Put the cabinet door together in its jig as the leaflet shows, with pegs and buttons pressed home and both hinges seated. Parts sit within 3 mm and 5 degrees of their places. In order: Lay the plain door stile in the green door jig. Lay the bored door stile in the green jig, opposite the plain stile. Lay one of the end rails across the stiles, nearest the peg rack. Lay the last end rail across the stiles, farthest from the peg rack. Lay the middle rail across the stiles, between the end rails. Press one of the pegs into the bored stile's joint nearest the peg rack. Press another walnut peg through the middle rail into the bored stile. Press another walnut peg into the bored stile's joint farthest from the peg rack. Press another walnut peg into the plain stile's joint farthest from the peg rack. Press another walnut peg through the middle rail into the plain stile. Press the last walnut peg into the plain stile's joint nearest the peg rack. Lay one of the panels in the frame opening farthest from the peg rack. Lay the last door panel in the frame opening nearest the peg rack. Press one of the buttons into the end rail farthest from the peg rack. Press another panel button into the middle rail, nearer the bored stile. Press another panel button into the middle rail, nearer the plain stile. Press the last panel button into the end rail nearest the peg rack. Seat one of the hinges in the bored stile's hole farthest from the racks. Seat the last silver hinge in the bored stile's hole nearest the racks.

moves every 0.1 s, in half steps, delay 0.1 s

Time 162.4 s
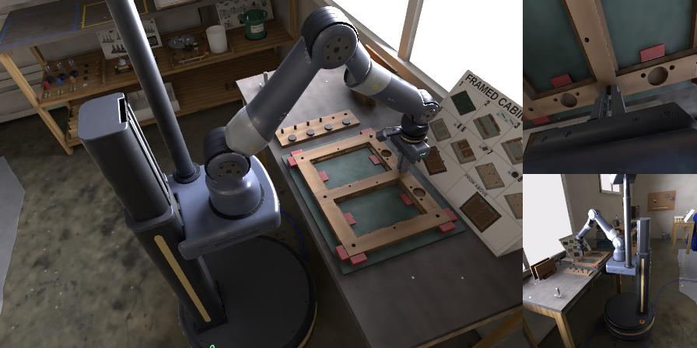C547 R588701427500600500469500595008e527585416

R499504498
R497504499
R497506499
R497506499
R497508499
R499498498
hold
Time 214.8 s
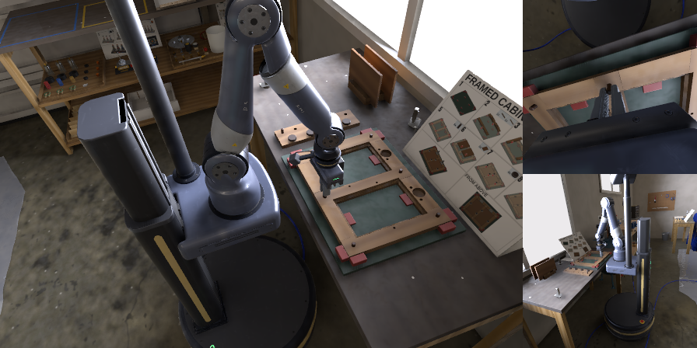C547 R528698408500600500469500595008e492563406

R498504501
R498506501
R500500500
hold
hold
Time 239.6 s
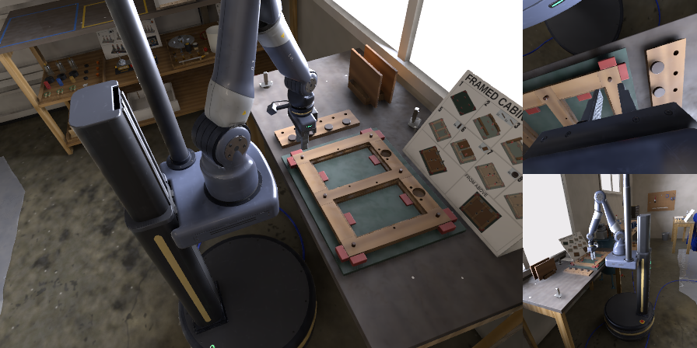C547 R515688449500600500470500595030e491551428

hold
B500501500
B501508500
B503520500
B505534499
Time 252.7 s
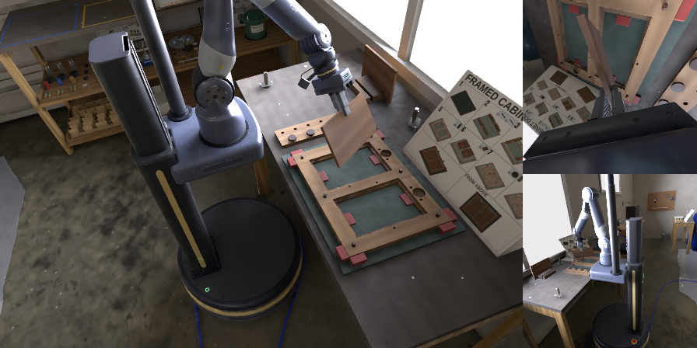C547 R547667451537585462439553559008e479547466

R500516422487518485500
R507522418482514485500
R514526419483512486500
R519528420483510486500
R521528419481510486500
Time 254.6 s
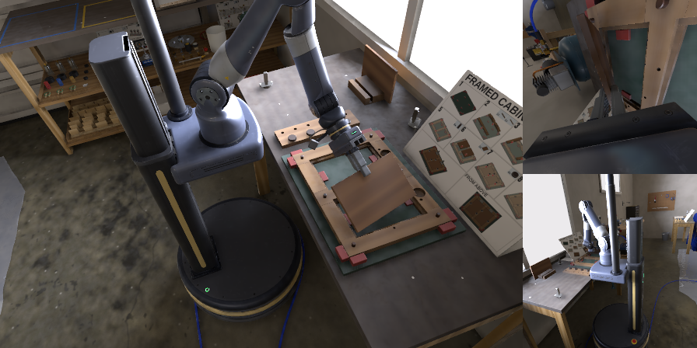C547 R556683408543558431470582549008e513566452

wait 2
R499500498497500499500
R497504499
R497510499
R497512499
R499510498
R499508498499502498500
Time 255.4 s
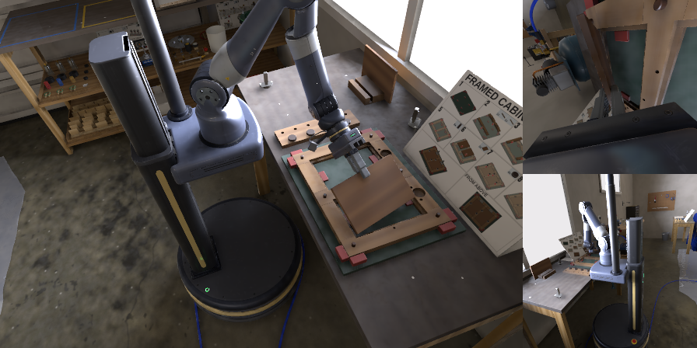C547 R555685408543557430470582549008e516569451

R501506497499504498500
R503504498500506500500
R505500497500508500500
R507500496500508500500
R508500498499508498500
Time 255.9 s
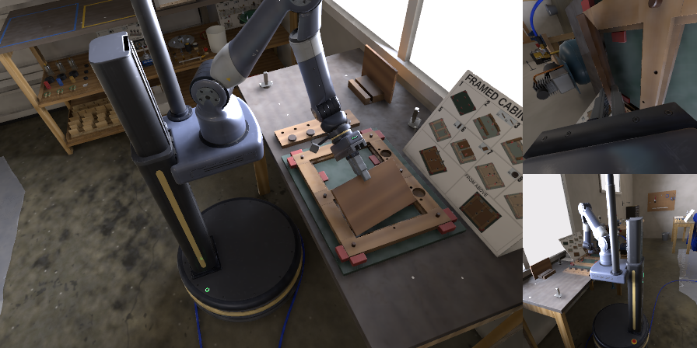C547 R557687407540557428473582550008e517571452

R508498498497506499500
R507498496500506500500
R506498494500508500500
R506498494499508498500
R507498496499508498500
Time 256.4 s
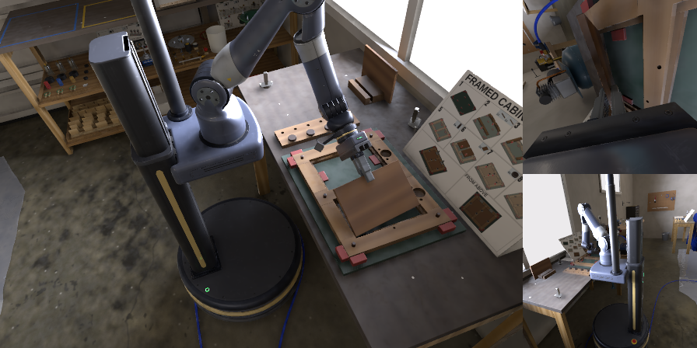C547 R559687406534557425476582552008e519572453

R504498495500508500500
R507498496500508500500
R507498496500508500500
R506498494500508500500
R506500494500506500500
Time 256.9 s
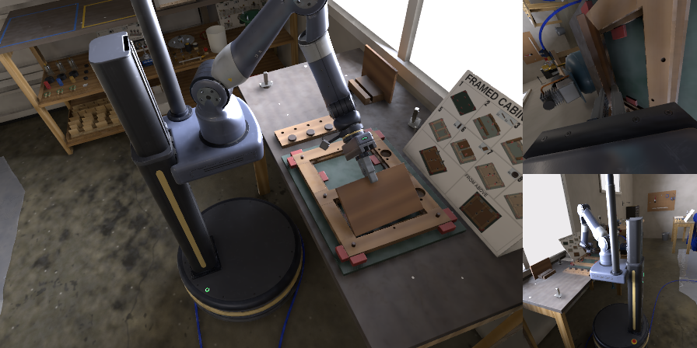C547 R561687405529557423481582554008e520573453

R505500493497506499500
R503500494
R501500497500502500500
hold
hold
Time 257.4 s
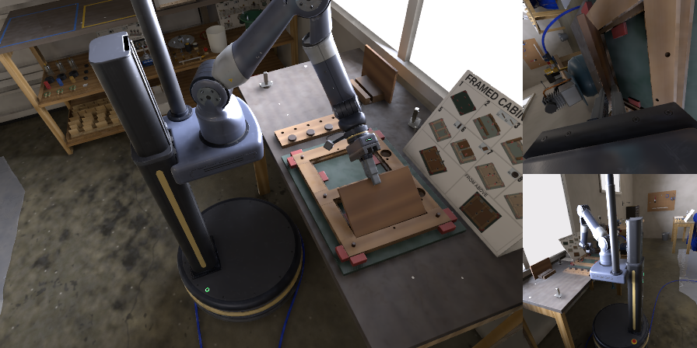C547 R562688404525557422482582554008e521574453

hold
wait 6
R499496498
R501496497
hold
R502498499
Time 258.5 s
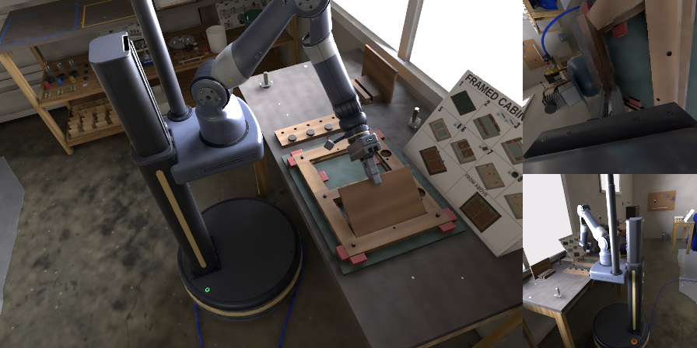C547 R563687403525557422482582554008e521574453

hold
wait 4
R498500501
hold
hold
hold
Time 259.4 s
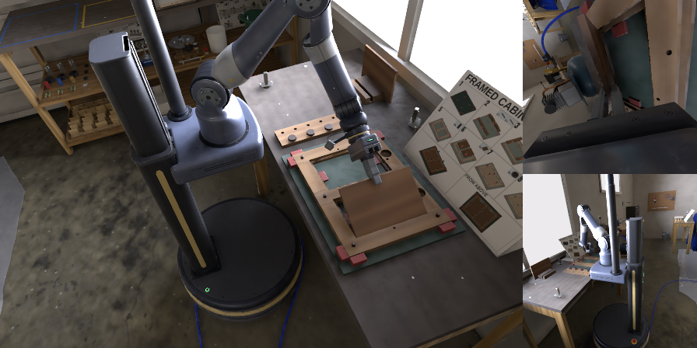C547 R563687403525557422482582554008e521574453

R497498499500502500540
R499498498500502500540
R500498500500500500540
R498500501500498500540
R497500499500500500540
R499498498500500500540
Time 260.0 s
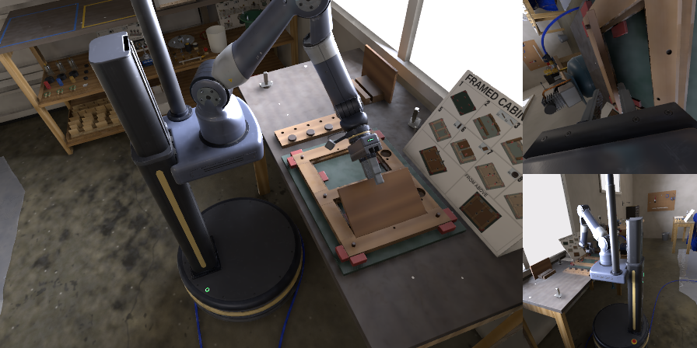C547 R563687403525557422482582555039e521574453

R500498500499500498540
R498498501499500498540
R497500499500500500538
hold
hold
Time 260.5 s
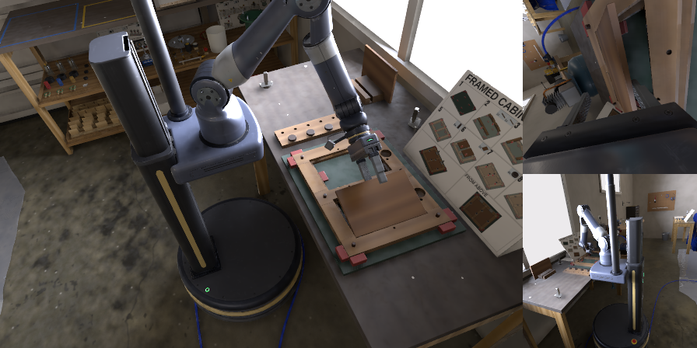C547 R563688403525557422483582554089e521574453

hold
hold
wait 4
R498500501
R498502501
R498504501
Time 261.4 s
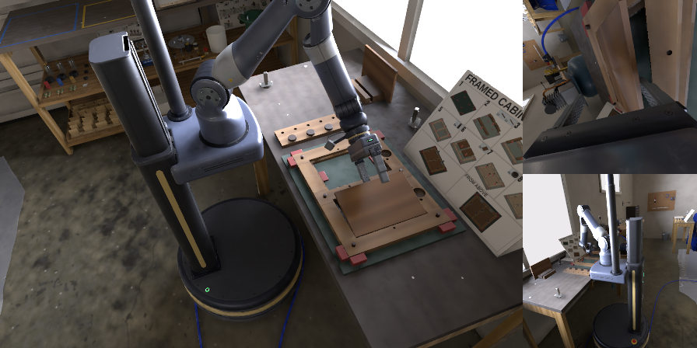C547 R563688403525557422483582554100e521574453

R500504500
R500502500
R498502501
R498502501
R498502501
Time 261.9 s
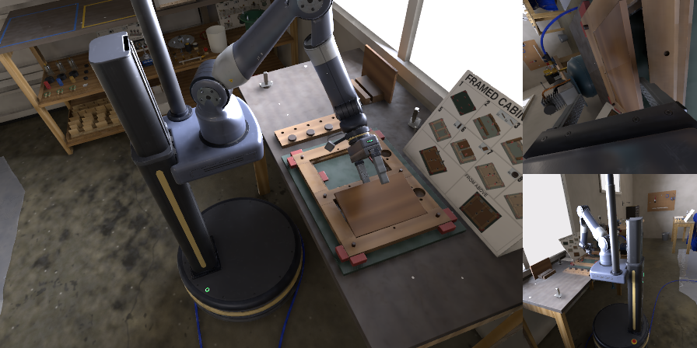C547 R563689403525557422483582554100e522575453

R498502501
hold
R497500504
R497500506
R496500509
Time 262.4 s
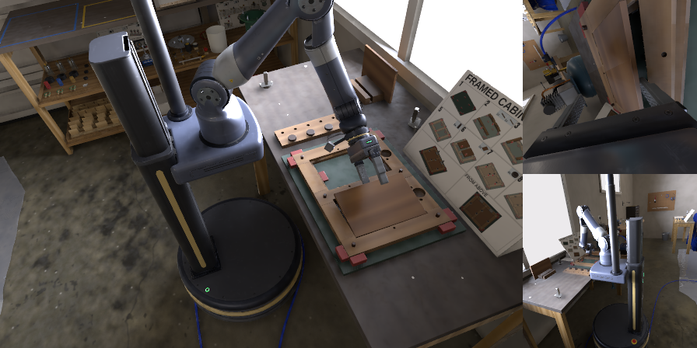C547 R562690404525557422483582554100e522576453

R494500510
R494498510
R496498509
R496498509
R496498509
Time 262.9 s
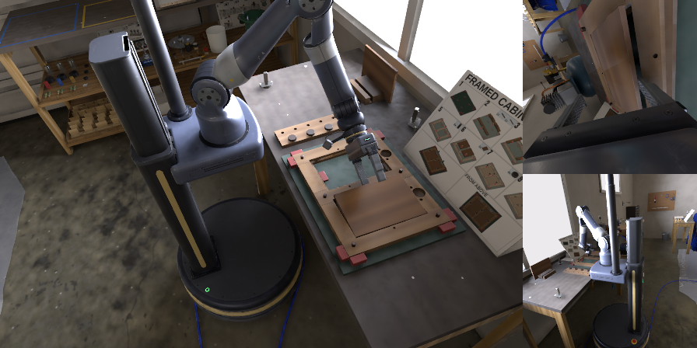C547 R562690407525557422483582554100e522575455

R496498509
R497500506
hold
hold
hold
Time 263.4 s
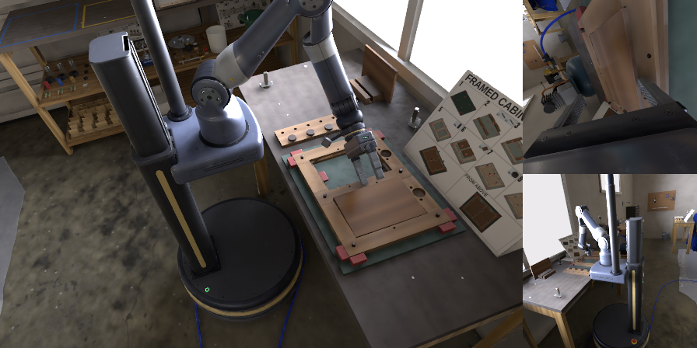C547 R561690408525557422483582554100e522575456

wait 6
R499500498
R500500496
R501500493
R501500493
R501500493
hold
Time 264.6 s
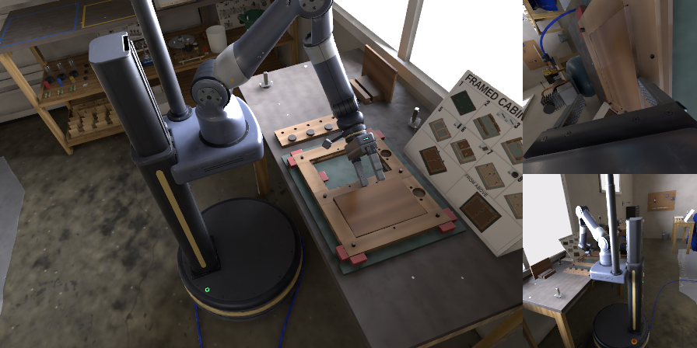C547 R561690406525557422483582554100e522575455

R500498496
R502498495
R502500495
R500500496
R500500496
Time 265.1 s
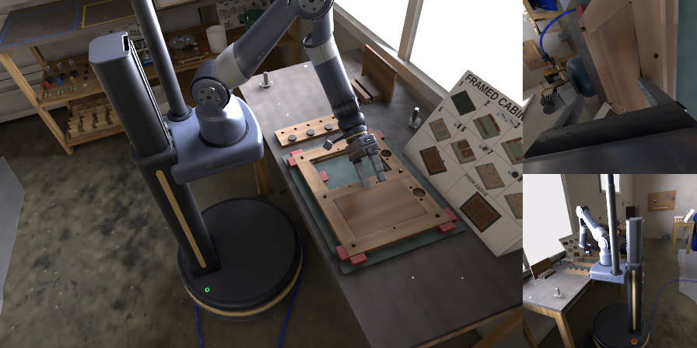C547 R562690405525557422483582554100e522576454

R500498496
hold
hold
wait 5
R498496501501500502460
R494484515504498503460
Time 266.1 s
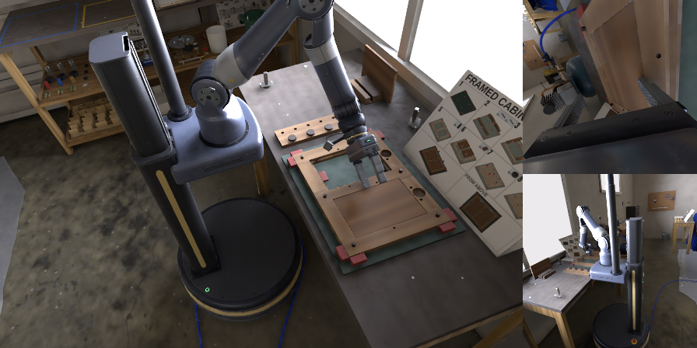C547 R562689405525558422482582555092e522575454

R490468531506496503460
R485452547512494505460
R482446563515492506461
R481450577517486509500
R486462588521480513500
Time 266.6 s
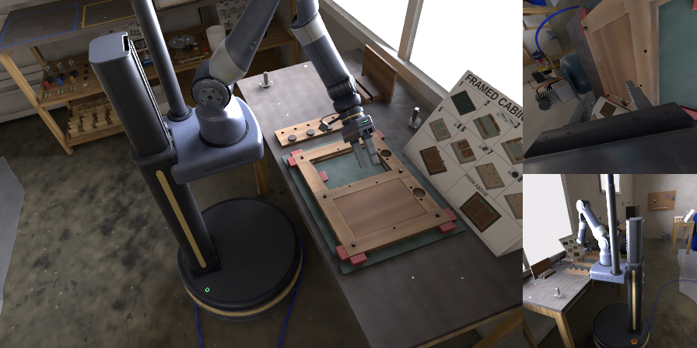C547 R558677422528568433472573562047e508562461

R487468592522476515500
R488470594522476515500
R490470593521476513500
R492470592521476513500
R491470594522476515500
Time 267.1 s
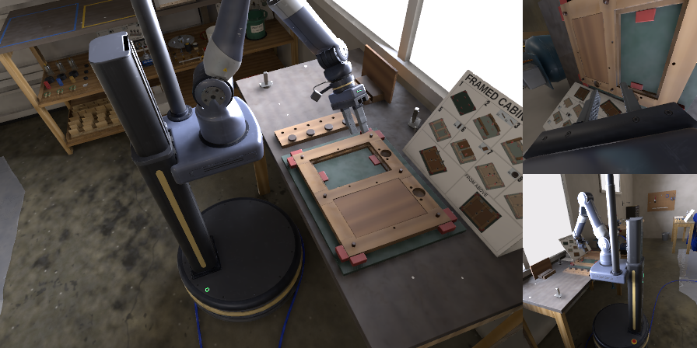C547 R556669447531584455449555566040e490551467

R490472593520476516500
R492474592519476514500
R495476590521476513500
R506482584515474514500
R523488581510470513500
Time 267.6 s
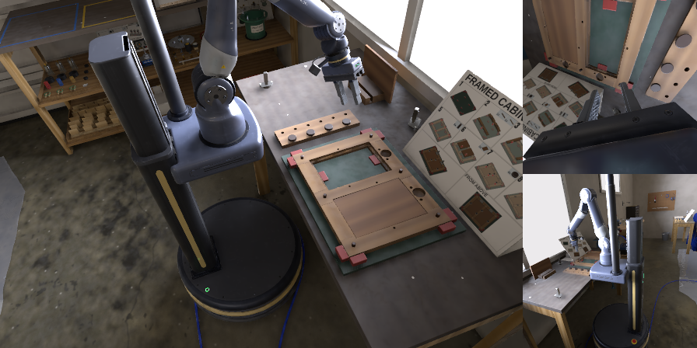C547 R555663469528592474430538560040e481548469

R534498582505468513500
R540502579505468513500
R540504576505468513500
R541502578502468512500
R540502576502468512500
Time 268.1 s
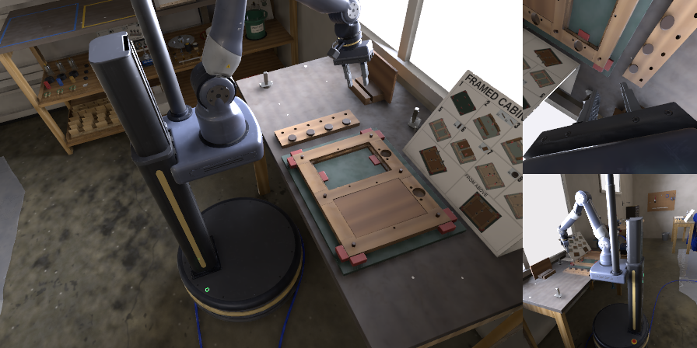C547 R565663491522596485411526537040e491553476

R539500574504468511500
R540500576504468511500
R540500576504468511500
R540502579504468511500
R540500576504468511500
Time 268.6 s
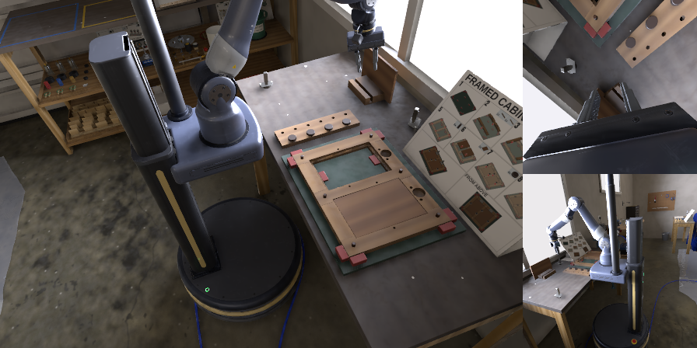C547 R578663515513599494401513506040e503562485

R540500576502468512500
R541500573502468512500
R539500570504470511500
R539502570504470511500
R539510570503472510500
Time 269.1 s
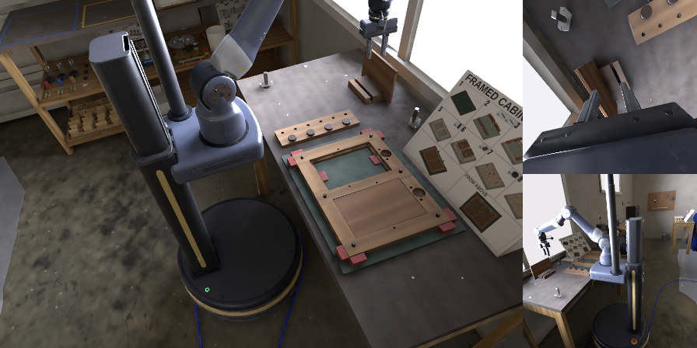C547 R588664533503600498402503480040e516577496

R538518568504476507500
R529522548502486503500
R518526529
R510532513
R506538506
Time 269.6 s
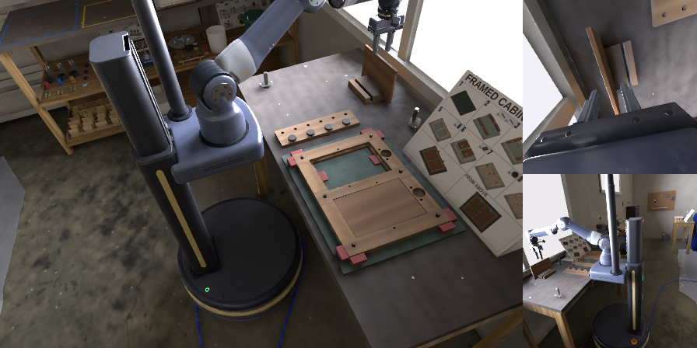C547 R595671544499600499405499469040e524594503

R503538501
R499536498
R498528497
R498520497
R498510497
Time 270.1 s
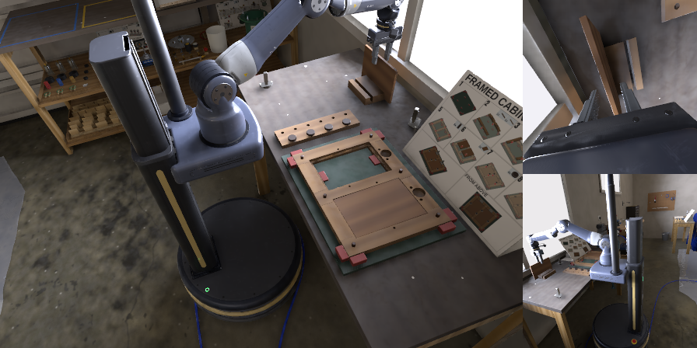C547 R596680545499600499405499469040e525598504

hold
hold
hold
hold
hold
R498498497
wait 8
R499498498500500500460
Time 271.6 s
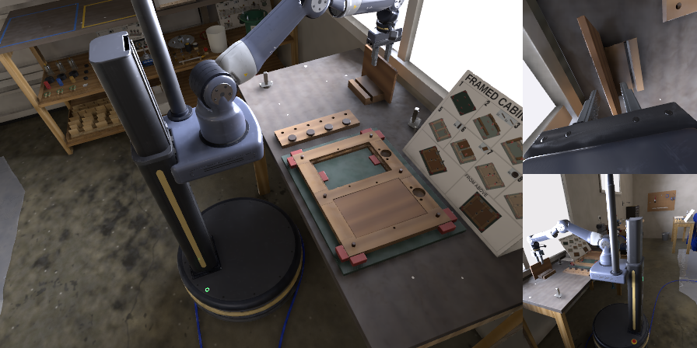C547 R595680544500600500405499469040e525598504

hold
hold
hold
hold
hold
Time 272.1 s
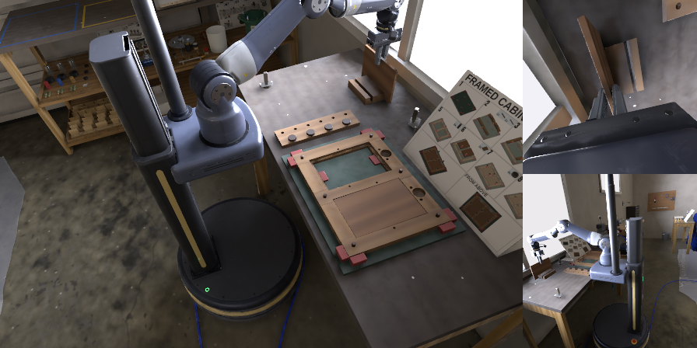C547 R596680544500600499405499469009e525598504

hold
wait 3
R498488497
R498478497
R499468498
R499462498
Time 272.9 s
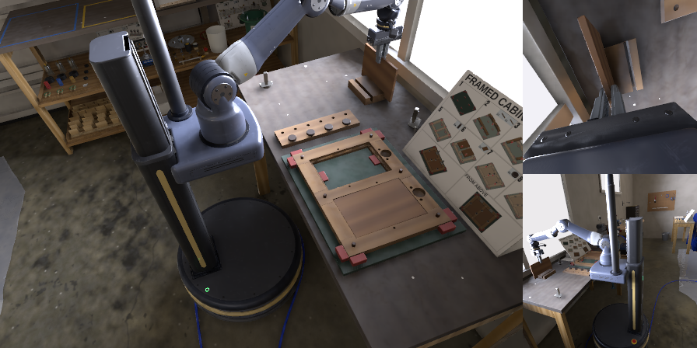C547 R596677544500600499405500469008e525596503

R499456498
R498454497
R492454493
R484456488502502499500
R464468477500510500500
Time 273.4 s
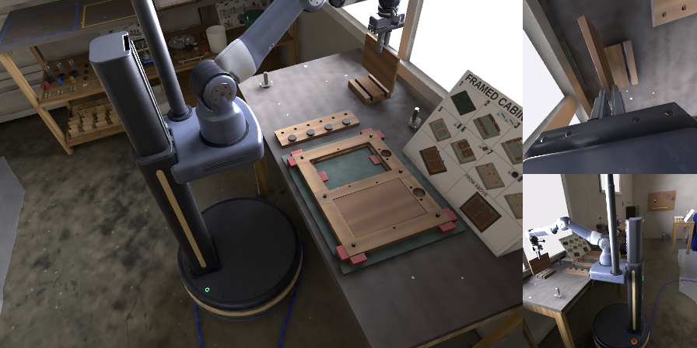C547 R594666543500600500405500469008e522590502

R445480467500518500500
R434486459500522500500
R431490454500524500500
R437496453500522500500
R440498451499522498500
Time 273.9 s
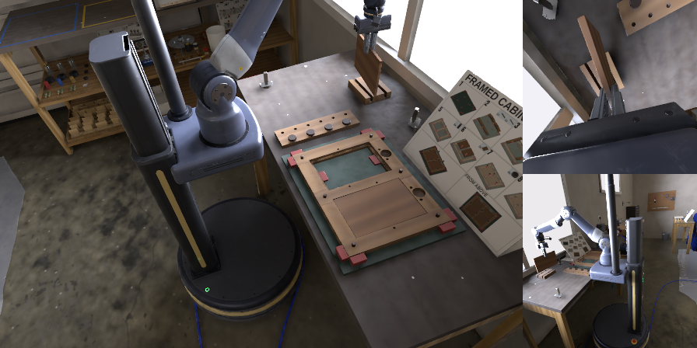C547 R576663532501600500400501491008e510571494

R448500449499524494500
R457500448496524489500
R463500447494524485500
R467500445494524485500
R468502442494524485500
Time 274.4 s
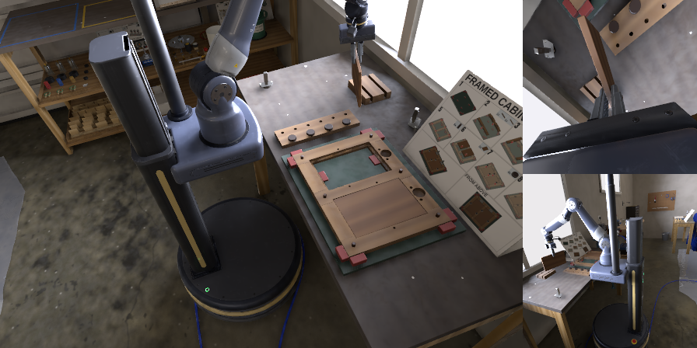C547 R567664519511599495401511511008e498559487

R468502440494524485500
R468500442494522485500
R468498442494524485500
R468498442494524485500
R468500442494524485500
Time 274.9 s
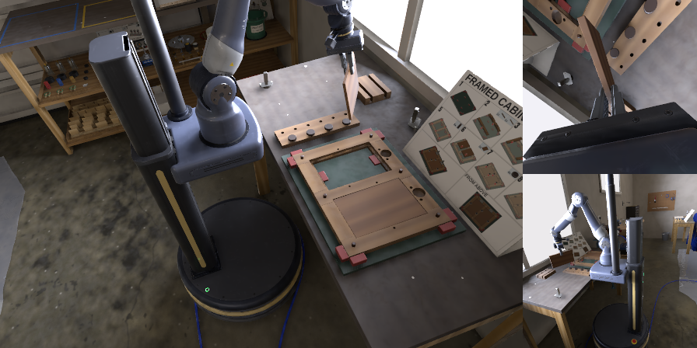C547 R558664504523596486409526532008e488553481

R468502442494524485500
R469502444494524485500
R470502443494524485500
R471500441494524485500
R470502439494524485500
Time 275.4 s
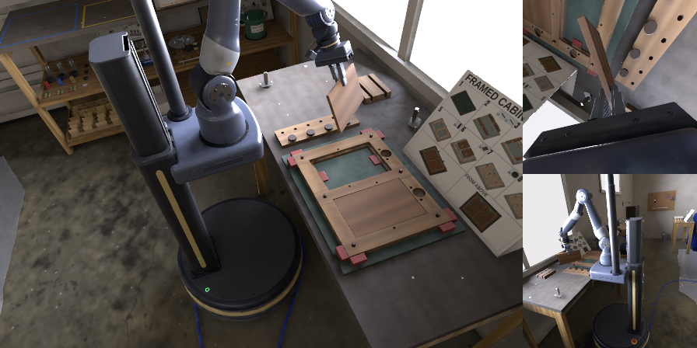C547 R549665487533591474425542551008e481549477

R471506441494524485500
R474514441491524484500
R477518442488522484500
R480520445486518483500
R482520448482516485500
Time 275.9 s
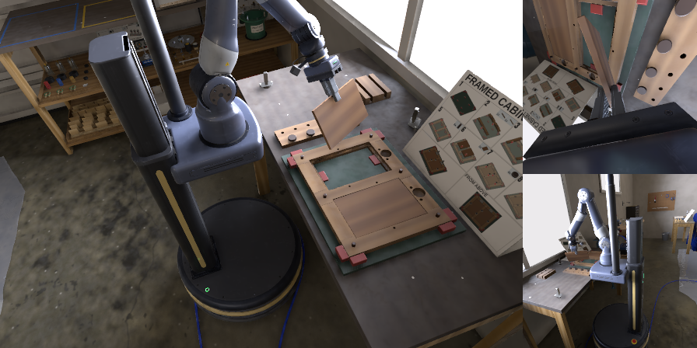C547 R543669473539583460441556558008e481549476

R485524449482516485500
R490526450481516483500
R490530450480516484500
R491532452481516483500
R492534449482516485500
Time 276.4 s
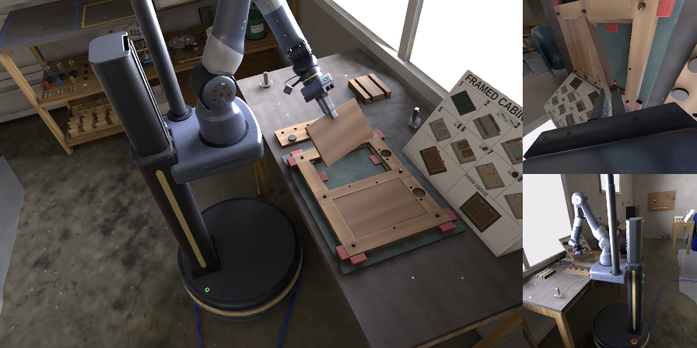C547 R540677460543568440459574554008e494556484

R494532448483514486500
R500528454487510489500
R506518469492506493500
R504508482
hold
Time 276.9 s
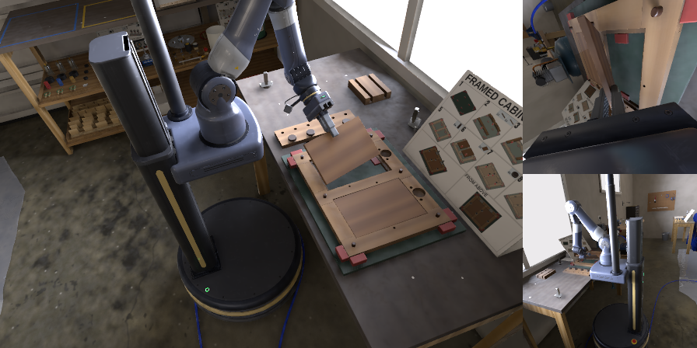C547 R541684450542558430470582549008e507566487

R497498499
hold
hold
hold
R500500500
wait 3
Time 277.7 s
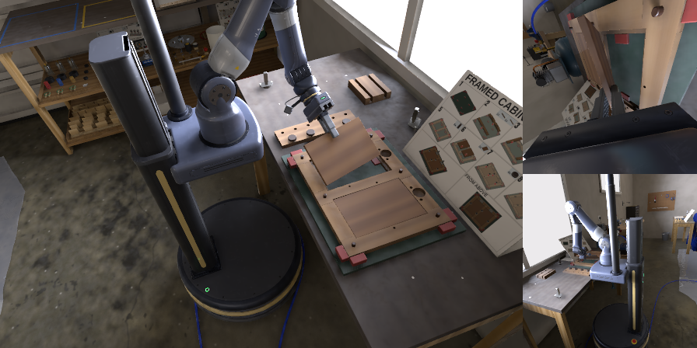C547 R541684450542558430470581549008e507566487

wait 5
R499500498499500498500
R501504497
R503506496
R505506497497502499500
R505506497
R503506496
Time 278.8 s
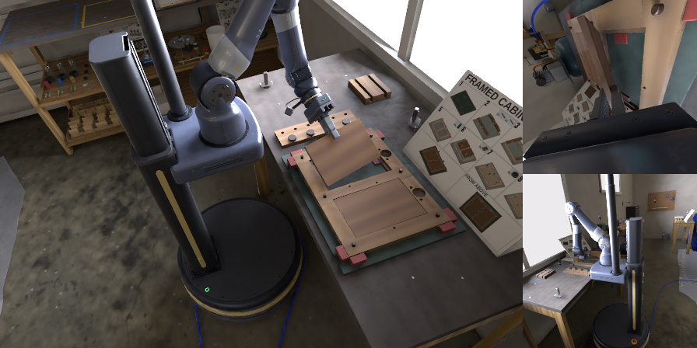C547 R541685450542557429471582549008e510568488

R503506494500502500500
R504504495500506500500
R507500496499508498500
R507498496499508498500
R506498494500506500500
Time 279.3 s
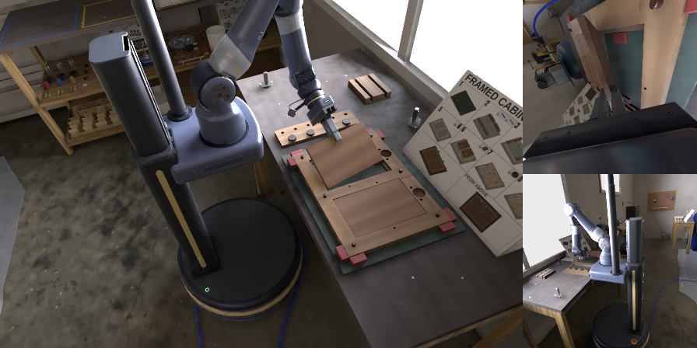C547 R543687449539557427473582550008e512569487

R508498493500506500500
R508498493499508498500
R508500493499508498500
R506500494500506500500
R507498496500506500500
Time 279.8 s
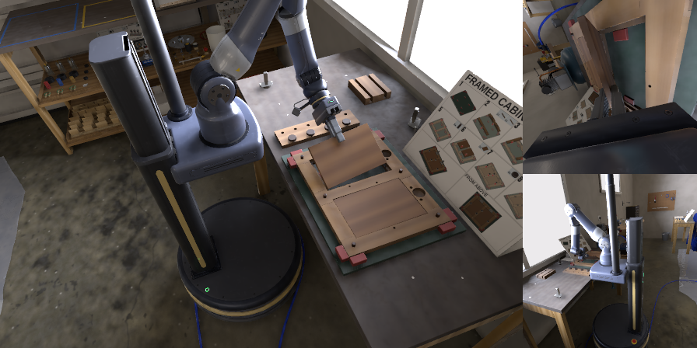C547 R545687447534557425477582551008e513570486

R507498496500508500500
R507500496500508500500
R507500496499506498500
R507498496499506498500
R507498496499506498500
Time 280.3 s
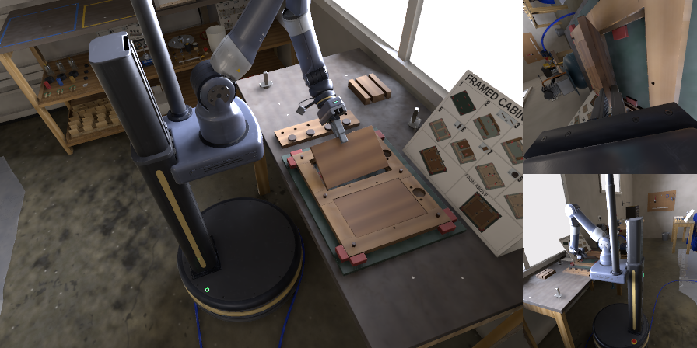C547 R547687446529557423480582553008e514571485

R508498493499506498500
R508498493499504498500
R507500492502504499500
R505502493
R502500495499500498500
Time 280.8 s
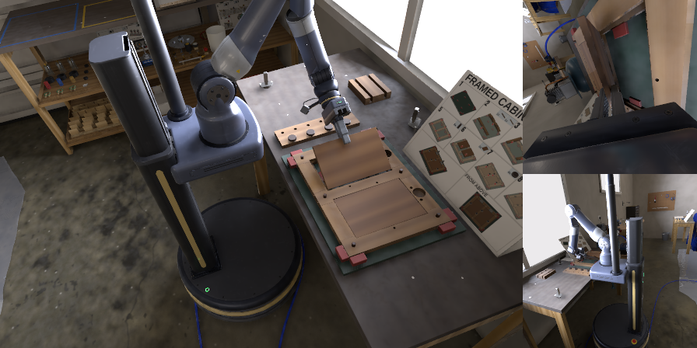C547 R549687445524557422483582555008e516572484

hold
hold
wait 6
R497500499
hold
R497500499
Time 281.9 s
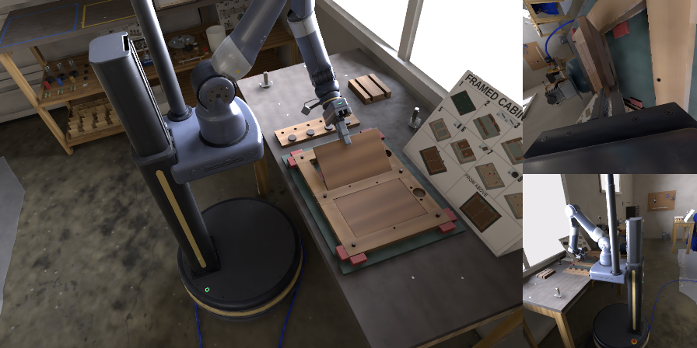C547 R549687444525557421483582554008e516572484

R496500497
hold
R499500498501500502500
hold
hold
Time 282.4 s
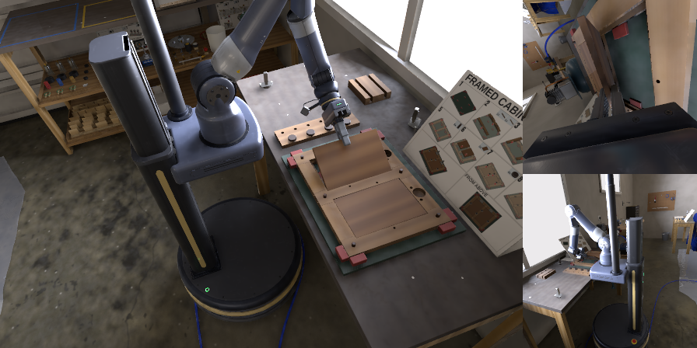C547 R549688444525557422482582555008e516572483

R499498498499500498540
R499498498499500498540
R497500499500500500540
R499502498500500500540
R500502500500500500540
